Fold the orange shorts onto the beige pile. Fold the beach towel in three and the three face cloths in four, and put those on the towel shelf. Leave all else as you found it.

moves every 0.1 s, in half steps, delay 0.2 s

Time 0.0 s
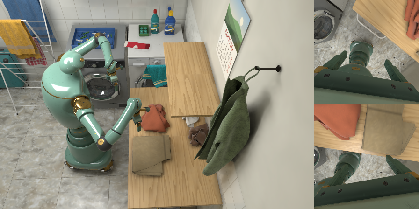C552 R471838471500600500543500410110e430812420 L425841558504600500542498409110e399783628

hold
R500498500501504493500 L497494519504494494500
R503498501504510483500 L495488545512486487500
R503498501506512474500 L494484565517480482500
R505496502508514471500 L494482570518478480500
R507496501508514471500 L496482569519476479500
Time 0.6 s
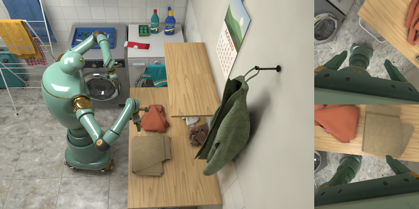C552 R472838471508600502538499408110e428811419 L425840564510599506548500412110e397780630

R509498501506514472500 L496484569519476479500e463466520
R506496500506514472500 L496484569520478481500
R506496500508514471500 L495482571520478481500
R504496500508512473500 L494482570518478480500
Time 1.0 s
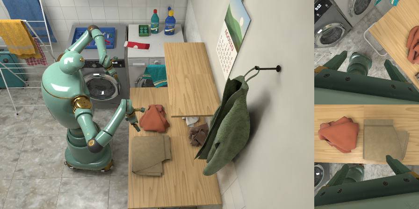C552 R474838471529596504528496404110e418806414 L424837579522595522562503422110e388772635

R504494500508514473500 L491480568518478480500
R504494500508514471500 L491478568519476479500
R504496498506514472500 L492478570519476479500e464476506
R504496498506514472500 L491480568520478481500e467482509
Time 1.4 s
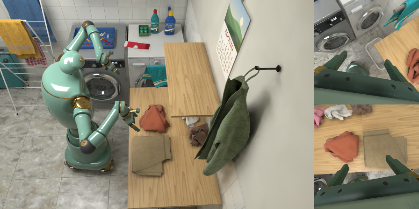C552 R476837472548587505517497401110e409802410 L424833594531587538575503434110e379765639

R506494500506514474500 L491480568520478481500
R506494498505510481500 L493484551514482486500
R501498497503504490500 L497492523
R500500500 L500498504
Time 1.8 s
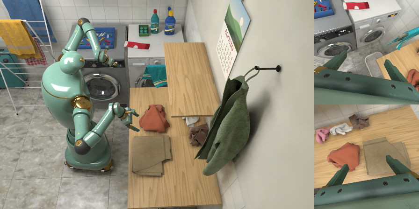C552 R478836472565576503506499400110e402801409 L422830609535576555585499447110e371761640

L500500500
L500500500502500499500
hold
B500500499
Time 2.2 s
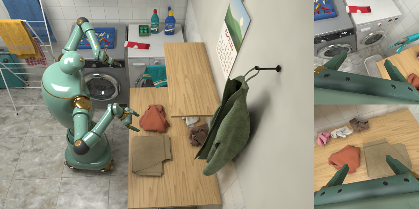C552 R478836471567574503505499400110e401801409 L422829610535575556586499449110e370760641

B502498490
B505495474
B508491458
B510489446
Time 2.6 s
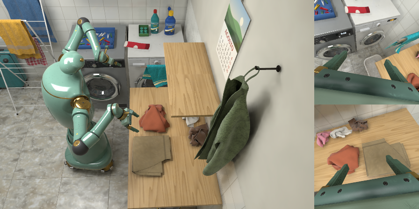C552 R477836469567574502503499400110e400801408 L424829609536574556585498447110e372759640

B511487436
B511486432
R497498499 B512486432
B511487439
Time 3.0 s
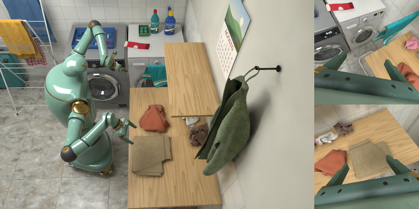C552 R471836444566575491487499401110e386801398 L442829591545575549575499434110e393759632

B509489450
B507492463
B504496480
hold
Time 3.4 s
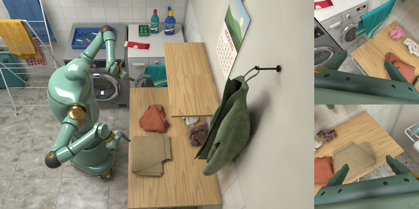C552 R461836421564575480470499404110e367801390 L457829570553574541563499422110e416759618

hold
hold
hold
hold
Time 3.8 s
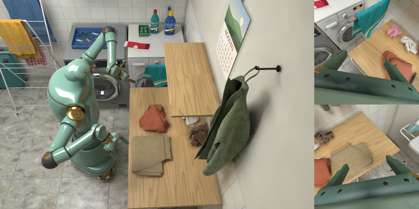C552 R459836418563574478468499405110e364801388 L458829568554574540561499421110e421759615

hold
R501500508501498502500 L501500502499502503500
R513504538500492511500 L511508500497512510500
R528508573499484520500 L523516499497522519500
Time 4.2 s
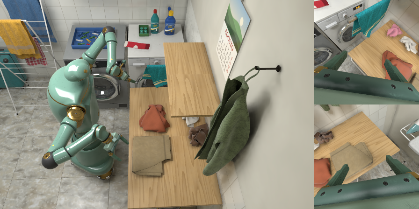C552 R459836419563575479469499405110e364801388 L458829568553575539561499420110e421760616

R537514591501480523500 L531520502494526522500
R537516595502480525500 L529522503495528524500
R532512593500480526500e659568530 L527520502495528524500
R532508595499478524500e650542549 L526520500495530524500
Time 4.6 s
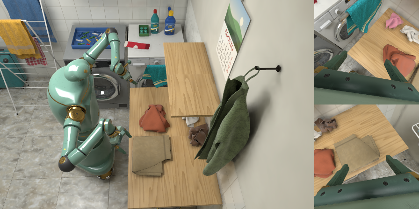C552 R464838433554583486480496402110e384807387 L462832568548583529548503412110e423767622

R534508594499478524500e629520557 L527520502494530522500
R534510592499480524500 L525520503494528522500
R531512591501480523500 L524518501494528522500
R531512591501480523500 L524518501494528522500
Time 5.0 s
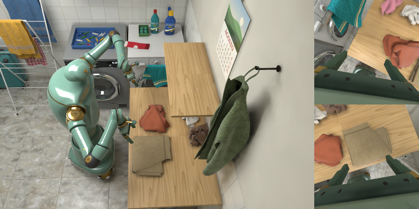C552 R471841454539592493497494400110e415817396 L467837568538591516526506404110e427778629

R531512591502480525500e578484568 L524518501495528524500
R529510592502478525500 L522518502495528524500
R528510588501478523500e560480573 L524518501494528522500
R528510590501480523500 L524518501494528522500
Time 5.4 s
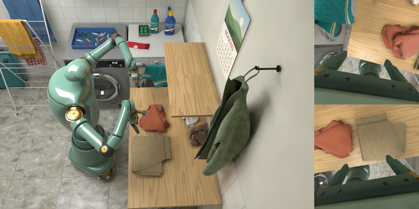C552 R477843473522598497512494401110e435815411 L472840569523597506505505400110e429787631

R528510590503480523500 L522518502495528524500
R529512586503480523500 L522516502496526521500
R518506553503488514500 L513508499496516512500
R506502519 L502502499
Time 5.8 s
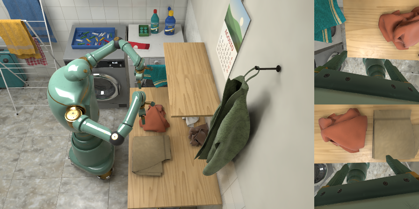C552 R482846492504600499528498404110e447812429 L477844570506600498484500401110e433793629

R497498499
hold
L500498500500500500500
hold
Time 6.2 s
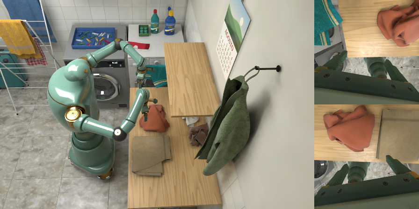C552 R483846497500600500532500405110e451811436 L478845570503600497479498402110e435795627

L500502496500508500500
L502506488502520499500
L502508484502530499500
L503508481500532500500
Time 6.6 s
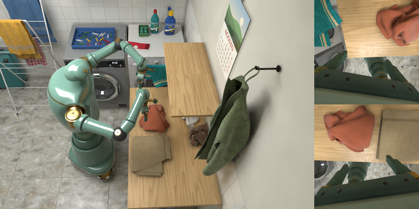C552 R483846497500600501531500405110e450812436 L478845569502600497475498403110e435795627

L503508481500534500500
L503508481500532500500
L501508480500532500500
L501508482500532500500e512524487
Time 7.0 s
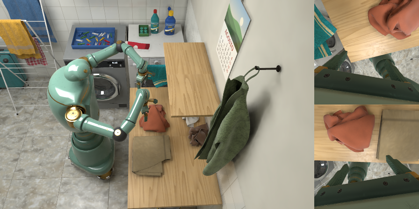C552 R483846497500600501531500405110e450812436 L479847566502600497452498412110e437798624

L503508481500534500500e513524484
L504508483500532500500
L503506486499526498500
hold
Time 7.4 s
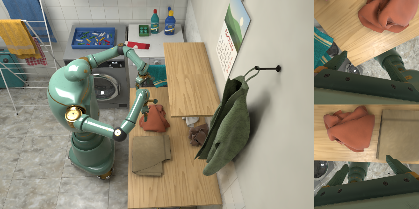C552 R483846497500600501531501405110e450812436 L480849563500600497433498426110e440802621

hold
hold
L500534485494498496484
L503566471490498491468
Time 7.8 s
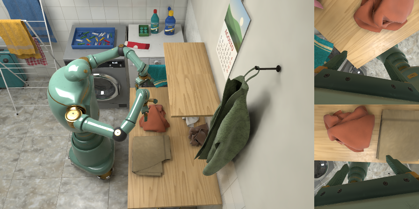C552 R483846497500600501531500405110e450812436 L480850562501600496427498432110e441804620

L503582464488500487500
L503582464486500486484
L504582464486498486500
L506584463486498486484
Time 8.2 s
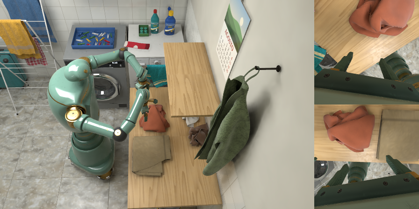C552 R483846497500600501531501405110e450812436 L481865555508599489427498432062e441816620

L506584463486500486500
L505580465487500488500
L509558470
L514538475496498495500
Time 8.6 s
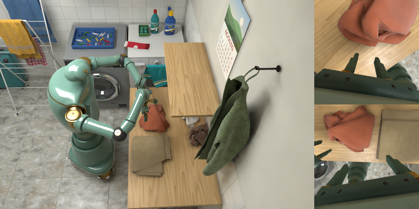C552 R483846497500600501531501405110e450812436 L482881548516597481427498431046e440827619

L516526476
L517524478
L518524480
L517524482
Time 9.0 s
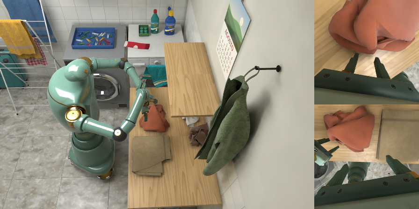C552 R483846497500600501531500405110e450812436 L486890542519596478428498431046e440835614

L509514490
hold
L500498500
hold
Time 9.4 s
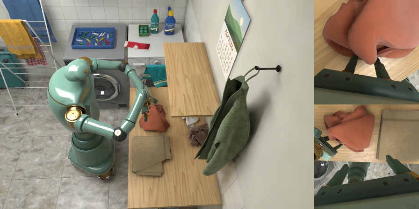C552 R483846497500600501531501405110e450812436 L488894540519596478428498431046e441837610

L500500500
L503506503
L507510506
L506508504
hold
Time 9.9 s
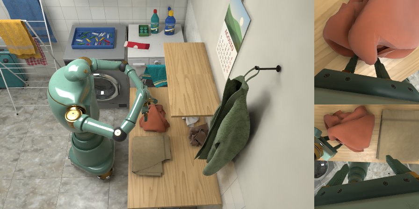C552 R483846497500600501531501405110e450812436 L489894540519596478428498431046e441837610

hold
hold
hold
L500504500
L498506501
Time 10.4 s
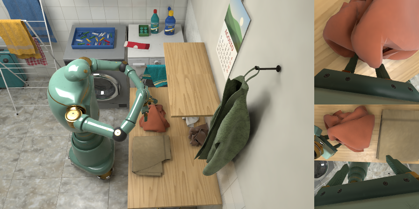C552 R483846497500600501531501405110e450812436 L490895541519596478428498431046e441838610

hold
hold
L500500500
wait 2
L499502498
L500506500
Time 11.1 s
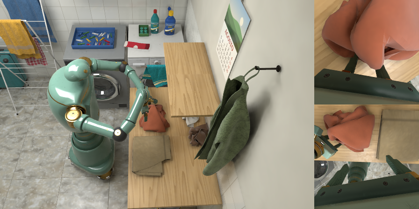C552 R483846497500600501531501405110e450812436 L490896541519596478428498431046e441838610

hold
L498504501
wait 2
L498504501500500500490
L498504501500500500490
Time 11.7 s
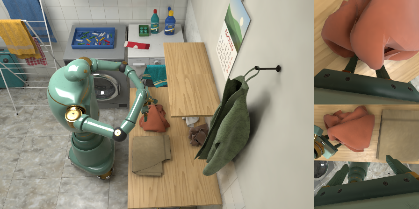C552 R483846497500600501531501405110e450812436 L490897541519596478428498431046e441839610

hold
hold
L500504500501500502492
hold
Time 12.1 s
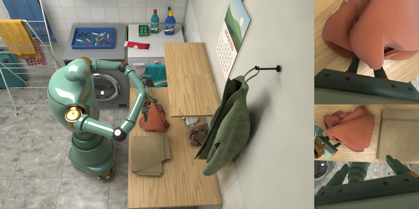C552 R483846497500600501531501405110e450812436 L490897541519596478428499431036e441839610

hold
hold
L498504501500500500492
hold
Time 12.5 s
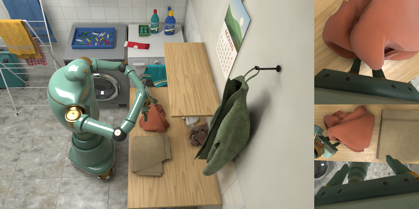C552 R483846497500600501531501405110e450812436 L490897541519596478428498431028e441839610

hold
L497504499500500500492
hold
hold
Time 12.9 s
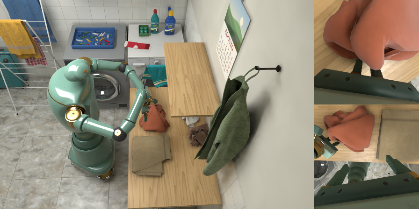C552 R483846497500600501531501405110e450812436 L490897541519596478428499431014e441839610

L497504499498502501494
hold
L498506501501500502500
hold
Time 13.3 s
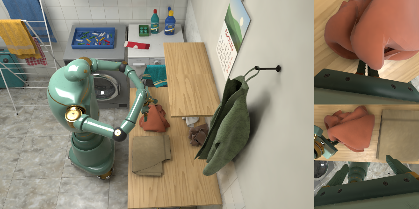C552 R483846497500600501531501405110e450812436 L490896541519595478428498431007e441839610

hold
hold
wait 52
L495482509
L492458516
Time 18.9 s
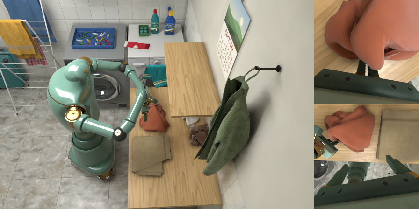C552 R483846497500600501531501405110e450812436 L490896541519596478428499431007e441839610

L491442519500500500495
L488438518
L487440521
L489440522
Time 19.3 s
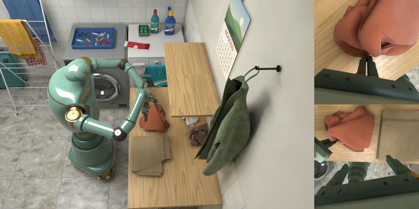C552 R483846497500600501531501405110e450812436 L488888544519596478428499431006e441835613

L489440522
L489446520
L492466512
L497488503
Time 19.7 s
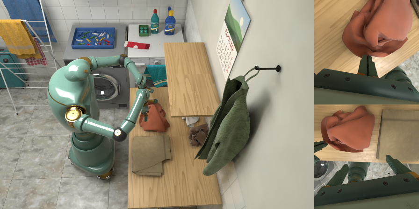C552 R483846497500600501531501405110e450812436 L486875548519596478428498431003e440827619

hold
hold
hold
hold
R491500484502490495492 L501470502497498497500
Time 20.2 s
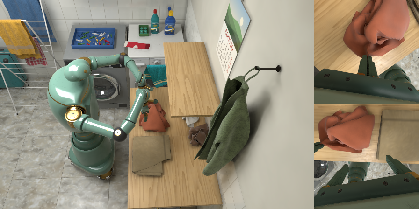C552 R483846497500600501531501405110e450812436 L485873549519596478428498431003e440825620

R482500466504480490484 L502440504495496493500
R475500456505478487500 L500428504495496493500
R475500456508476488492 L500428506493496494500
R475500460508476488500 L502428506493496494500
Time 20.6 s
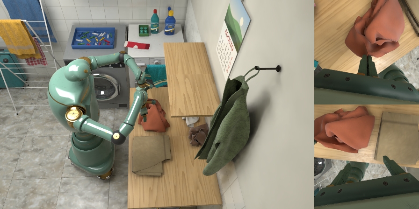C552 R481846491506600504542501409094e447815428 L486863550523594476429499430003e439820623

R475500460506478489492 L502430506493498494500
R477498460506478489500 L502430504492498492500
R477498460506476489492 L501428502492496492500
R477500460506476489500 L501430502493496494500
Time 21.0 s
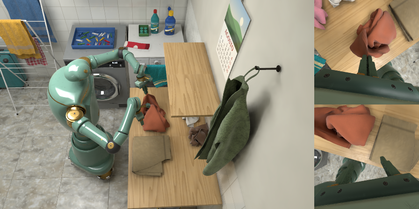C552 R476846483513599510555501417078e441820420 L486850551527592472430498428003e439815625

R478500462506478489500 L503428503493496494500
R480498472509480490500 L502430504492496492500
R483496481510482492500e467530477 L500430506492496490500e492478508
R488498486510484494500 L500434504491496489500
